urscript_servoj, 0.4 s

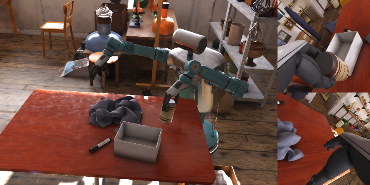R joints 127 44 -74 80 69 -81 35, 740 -280 917, 9 0 -100, 100 0 9, 96, tips 15 -12 123, 21 106 124, 4 106 125. L joints 143 45 -88 86 80 -82 42, 700 265 963, 8 0 -100, -100 -2 -8, 59, tips 15 -13 124, 21 -92 128, 4 -82 125. Torso joints 33. Camera 1559 921 1684, -59 -61 -52, -74 67 5
servoj([2.2238, 0.7633, -1.2859, 1.3995, 1.2126, -1.4161, 0.6084]) # right
rq_move(0) # right
set_thumb([0.015, -0.012, 0.123]) # right
set_index([0.021, 0.106, 0.124]) # right
set_middle([0.004, 0.106, 0.125]) # right
servoj([2.4981, 0.7923, -1.5286, 1.4946, 1.3957, -1.4357, 0.7303]) # left
rq_move(98) # left
set_thumb([0.015, -0.013, 0.124]) # left
set_index([0.021, -0.092, 0.128]) # left
set_middle([0.004, -0.082, 0.125]) # left
set_torso([0.033])

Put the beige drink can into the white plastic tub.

servoj([2.2255, 0.7643, -1.2847, 1.4002, 1.2141, -1.4179, 0.6077]) # right
servoj([2.4096, 0.5545, -1.5125, 1.0064, 1.3379, -1.2762, 0.5022]) # left
rq_move(138) # left
set_thumb([0.016, -0.029, 0.122]) # left
set_middle([0.004, -0.074, 0.124]) # left
